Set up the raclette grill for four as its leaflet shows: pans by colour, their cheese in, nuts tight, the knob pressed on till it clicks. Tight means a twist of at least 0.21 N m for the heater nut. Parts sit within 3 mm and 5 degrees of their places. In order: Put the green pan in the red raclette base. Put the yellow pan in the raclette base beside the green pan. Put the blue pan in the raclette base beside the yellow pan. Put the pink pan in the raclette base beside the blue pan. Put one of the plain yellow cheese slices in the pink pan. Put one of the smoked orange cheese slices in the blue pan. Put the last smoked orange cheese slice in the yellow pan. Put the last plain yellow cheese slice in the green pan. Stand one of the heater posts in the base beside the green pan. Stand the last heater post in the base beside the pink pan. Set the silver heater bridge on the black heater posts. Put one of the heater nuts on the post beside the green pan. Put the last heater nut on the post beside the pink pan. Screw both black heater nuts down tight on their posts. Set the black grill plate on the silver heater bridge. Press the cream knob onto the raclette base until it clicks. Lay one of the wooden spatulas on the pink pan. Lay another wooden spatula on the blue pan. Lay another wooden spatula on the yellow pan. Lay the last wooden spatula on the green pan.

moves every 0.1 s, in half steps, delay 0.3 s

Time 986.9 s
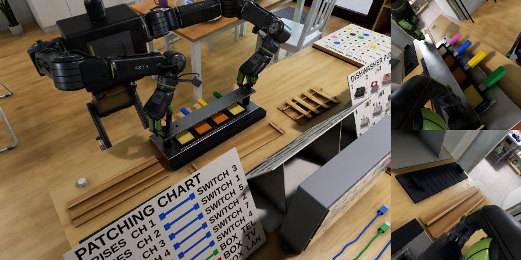C545 R463661412500600500440500420021t515528624i524564625m506563625r489543556l478541551e407601408 L539661469500600500589500545020t514471623i524437625m506434625r490457556l478458551e526610541

R500498500502462499500t500491500i500509500m500510501r501497503l500500503 L498496499500464500500t501509500i500490500m500492500r500500503l500501504
R498498501502454499500t500494500i499506500r500498506l500499503e476468494 L496496499499454498500t501506501i499493500m500496500r500501504l501503504
R496498499499428498500t500498500m500504501r500500504l501498505e457456487 L496496501499428498500r500502507l500501504
R494496500499404498500r500500503l501499503e437482465 L497496503500406500500r500501504l500500503
R494496502500398500500i500499500r500500502 L494494502500398500500r499499503l500500503
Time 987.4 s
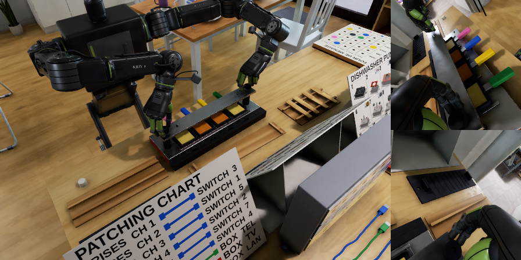C545 R463661412500600500460500408035t515521624i524572625m506571625r490542557l478541552e404599406 L539661469499600500577500564035t514477624i525428625m506427625r490458557l478459552e525612547

R496498501500404500500r500500502l500500502 L495496497500402500500r500500502
R498500499500406500500r500500502 L498498499498406501500r500501503l500500502
R498500499502408499500r500500502e423516467 L498498501498408501500l501500502
R498498501502410499500r500500502l501500501 L496498501500408500500
R498498501499410498500 L496496501500408500500
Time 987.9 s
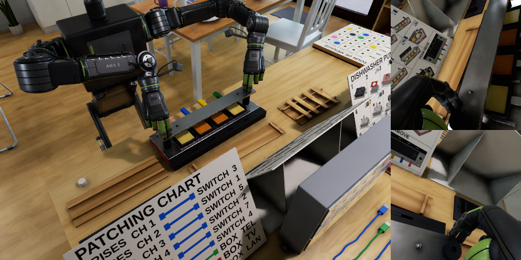C545 R463661412500600500539500408040t515519624i524574625m506575626r490541563l478540557e388595398 L539661469500600501507499600040t515480624i524425625m506425625r490459564l478461558e519620563

R499498498499412498500r500499501l500500501e445526481 L498498501500410500500
R499498498502416499500r500499501l500499501 L500498500500414500500
R499496498502422499500e482516494 L500498500500420500500e523462448
R498496499502426499500e489538490 L500498500502424499500
R498496499501424498500e501568487 L501496502502422499500
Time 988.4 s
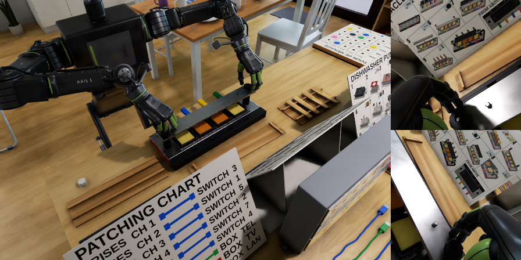C545 R463661412499600499595500468040t515519624i524574625m506575626r490541565l479540559e369601390 L539661469500600500431500572040t515480624i524425625m506425625r490460566l479461559e519621563

R496500501502420499500e518596489 L498498501502420499500
R498498501500414500500t500502500i500499500m500498500e541602497 L498496499502414501500t500498500
R498500499500404500500t501508499i499496499m500495499r500500499l500500499 L496498501501404502500t500492499i500503500m500503499r500500499l500500499
R496500501499414498500t500509500i500490500m500490500r500501500l501500500 L497498503502416499500t500491500i500509500m501509500r499500500l500501500
R499494502499456498500t500503500i500498500m500498500r500501500 L498496501502456499500t500496500i500511500m501511500r500500501
